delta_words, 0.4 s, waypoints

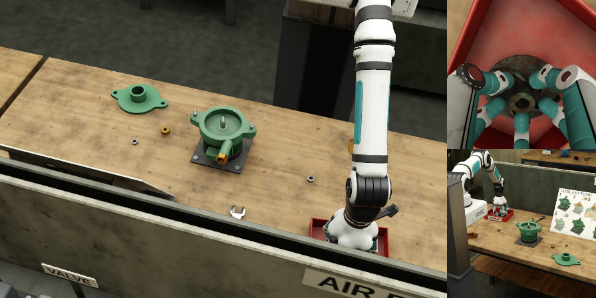R 285 1065 592, 0 100 0, -50 0 -86, 39, tips 0 -27 146, 26 -8 146, 17 23 146, -16 22 146, -26 -8 146. Base. Camera 1090, 1 76 65, 100 -1 0

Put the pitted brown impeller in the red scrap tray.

R up 20 tipaway 0 open 1t500498501i500500500m499499500r499500501l499499501 B500500500
